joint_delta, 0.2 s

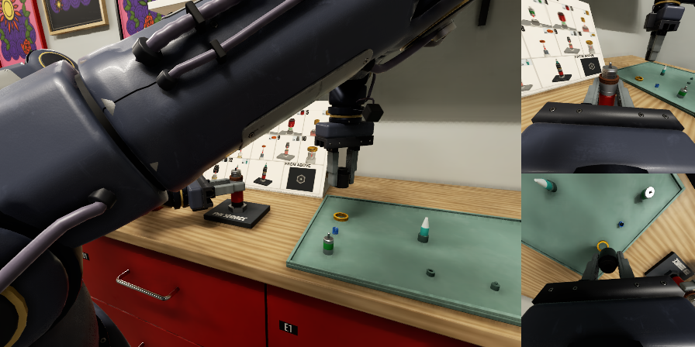R joints 33 50 48 66 -55 83 -29, 579 -336 110, -1 1 -100, -68 74 1, 31. L joints 0 69 18 109 150 65 -29, 543 -99 82, 73 -68 -1, -68 -73 0, 29. Torso joints 530. Base. Camera 16 -403 288, 87 40 -29, 41 -91 -3

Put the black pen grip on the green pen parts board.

R531528497461483490448469 L500499500501501500499472 B500500500
